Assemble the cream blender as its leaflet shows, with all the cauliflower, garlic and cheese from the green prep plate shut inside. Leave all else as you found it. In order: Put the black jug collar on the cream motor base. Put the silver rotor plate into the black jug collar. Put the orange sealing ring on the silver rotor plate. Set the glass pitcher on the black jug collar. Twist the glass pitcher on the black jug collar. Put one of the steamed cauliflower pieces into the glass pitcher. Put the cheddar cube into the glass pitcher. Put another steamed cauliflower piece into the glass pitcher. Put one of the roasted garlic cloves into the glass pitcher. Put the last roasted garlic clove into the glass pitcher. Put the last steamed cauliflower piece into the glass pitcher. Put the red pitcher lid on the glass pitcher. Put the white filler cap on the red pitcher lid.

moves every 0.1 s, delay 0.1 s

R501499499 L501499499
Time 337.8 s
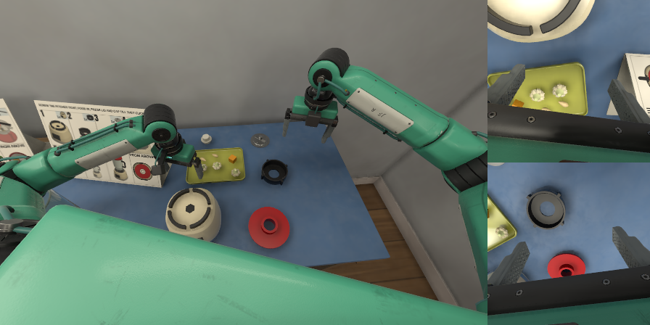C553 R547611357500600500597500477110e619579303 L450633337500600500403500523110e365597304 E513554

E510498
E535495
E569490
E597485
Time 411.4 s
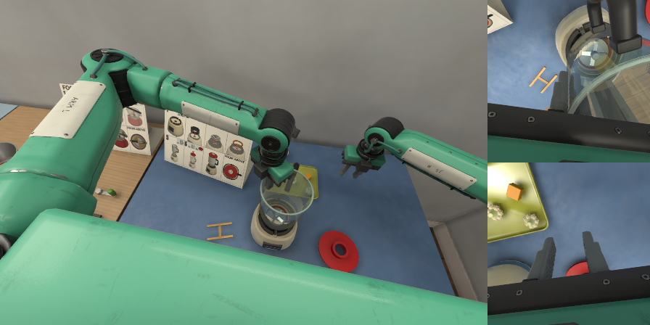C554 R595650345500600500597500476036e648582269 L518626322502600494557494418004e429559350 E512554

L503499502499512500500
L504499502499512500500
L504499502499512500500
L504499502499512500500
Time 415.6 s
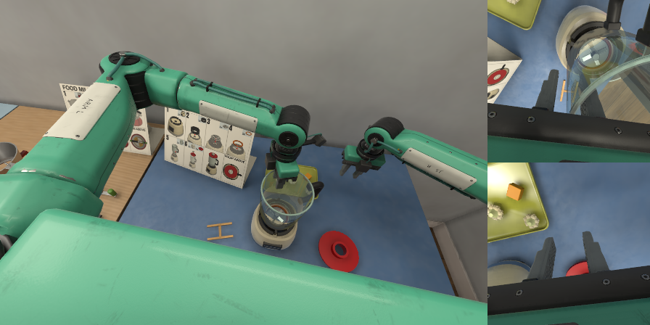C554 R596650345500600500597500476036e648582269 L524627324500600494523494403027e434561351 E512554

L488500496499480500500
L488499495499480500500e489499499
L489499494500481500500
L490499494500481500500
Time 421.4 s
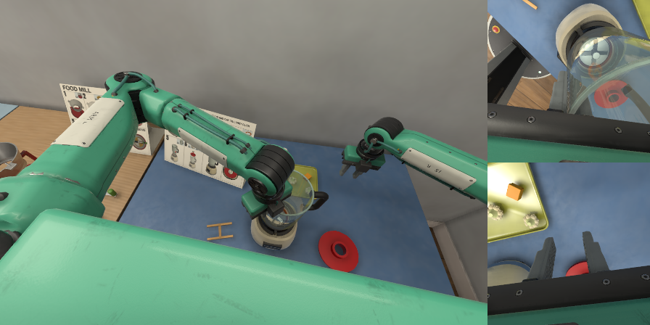C554 R595650345500600500597500476036e648582270 L514627301505600500587495549005e433570350 E512554

L497500502500506500500
L497501503501506499500
L496501503501507499500
L496500503500507500500
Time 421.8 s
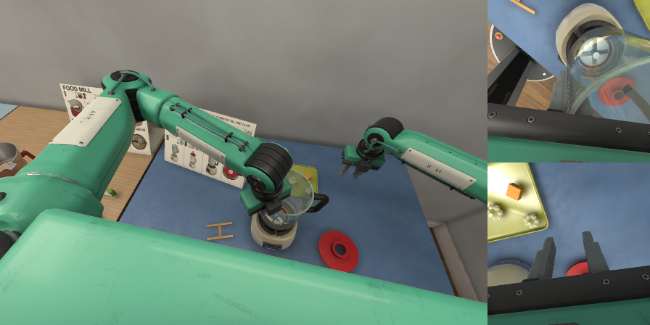C554 R595650346500600500597500476036e648582270 L514627302506600500590495542005e431569350 E512554

L497500503500506500500
L497501503501506500500
L497501503501506500500
L497500504501506500500
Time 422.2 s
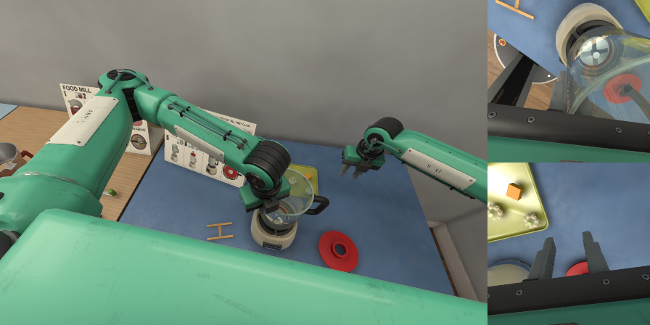C554 R595650346500600500597500476036e648582270 L513627303506600499594495533005e430569350 E512554

L497500504501507500500
L497500505501507500500
L497501504501506500500
L496501505501506500500
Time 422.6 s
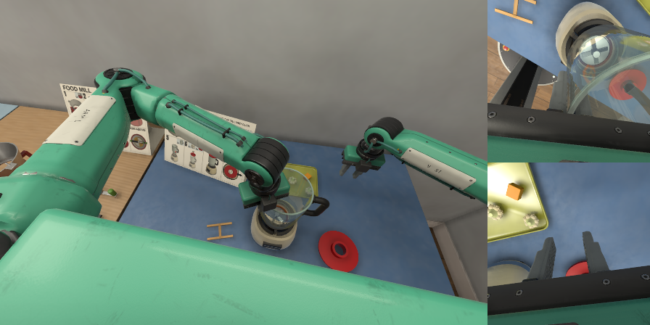C554 R595650346500600500597500476036e648582270 L513627304506600498596495526006e428568350 E512554

L496501505501506500500
L496500507502507501500
L497501507502507501500
L497501506502505501500
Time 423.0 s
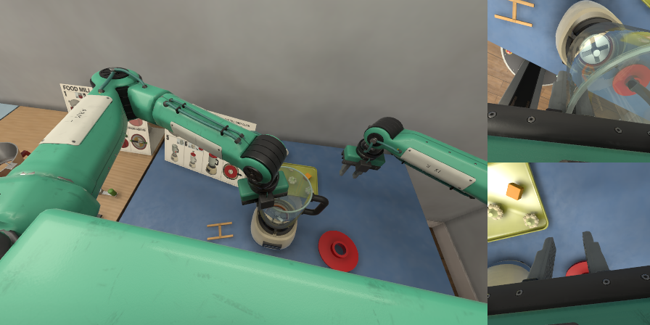C554 R595650346500600500597500476036e648582270 L513627306507600497598494519007e427568350 E512554

L497501505502504501500
L499500500500499500500
L499500499
hold
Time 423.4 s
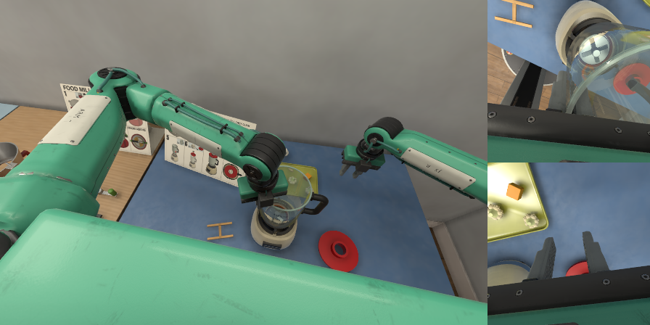C554 R596650346500600500597500476036e648582270 L513627305507600497598494520006e427568349 E512554

L499500500500502500500
hold
hold
L499502499
L499503498
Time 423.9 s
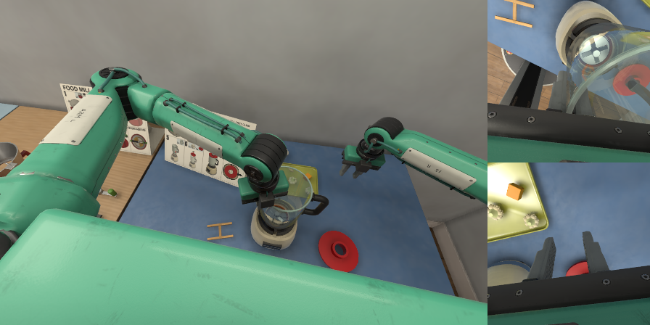C554 R596650346500600500597500476036e648582270 L513627305506600497598494520006e427568350 E512554

L499504498
L499504498
L499504498
L499504498
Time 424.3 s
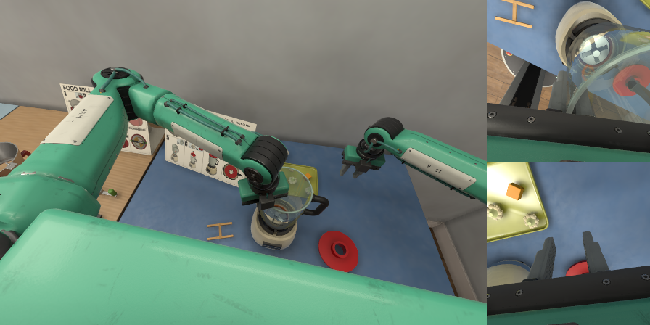C554 R596650346500600500597500476036e648582270 L513627305506600498598494520006e428568350 E512554

L499504498
hold
hold
L498504499
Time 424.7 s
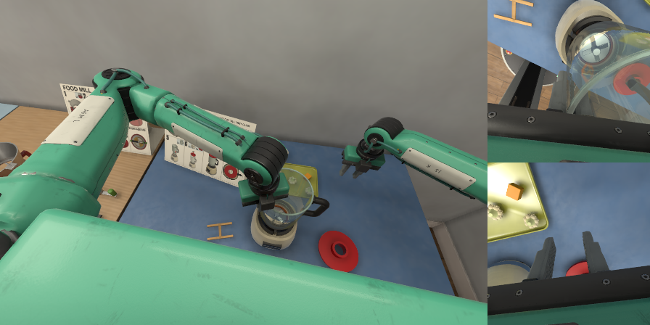C554 R596650346500600500597500476036e648582270 L513628304507600498598494520006e428568350 E512554

hold
hold
L498503499499502500522
L498501499
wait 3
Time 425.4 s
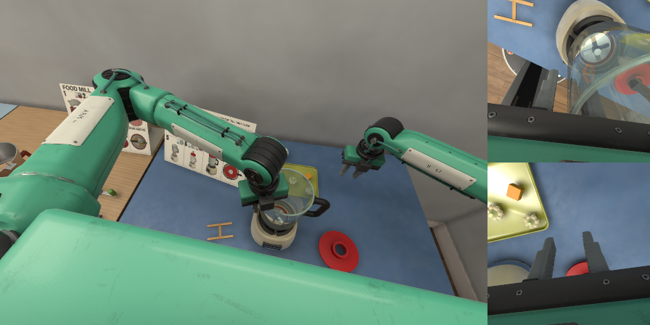C554 R596650345500600500597500476036e648582269 L513628304506600496598494518028e428569349 E512554

hold
hold
hold
hold
L498495499
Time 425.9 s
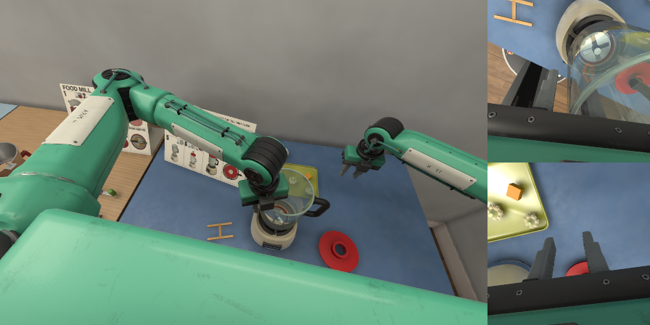C554 R596650345500600500597500476036e648582269 L513628304506600496598494518028e428569349 E512554

L498490499
L497486500
L497482500
L497478499
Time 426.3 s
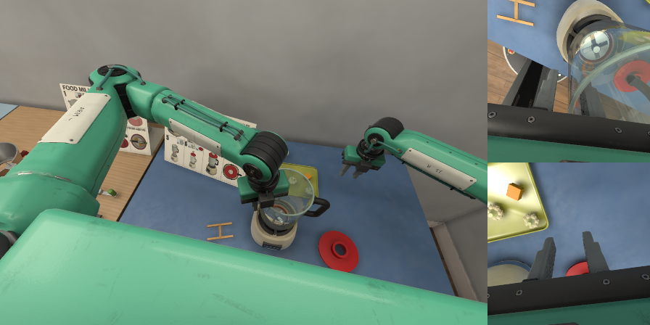C554 R596650345500600500597500476036e648582269 L512621304507600497598494518028e427565350 E512554

L497474499
L497470499
L496467499500499500500
L494467500500497500500
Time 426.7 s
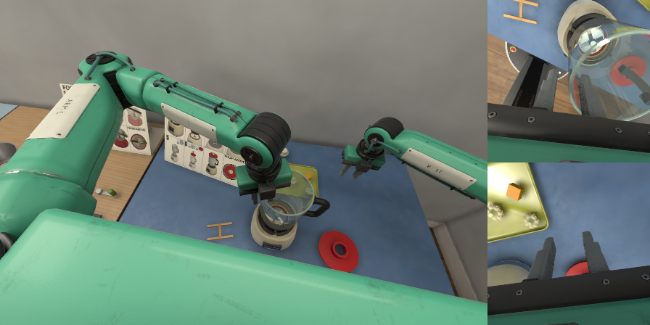C554 R596650345500600500597500476036e648582269 L511610304507600497598494518028e426558350 E512554

L491469501500495500500
L483476503500490501500
L474484505500486501500
L469493506500484501500
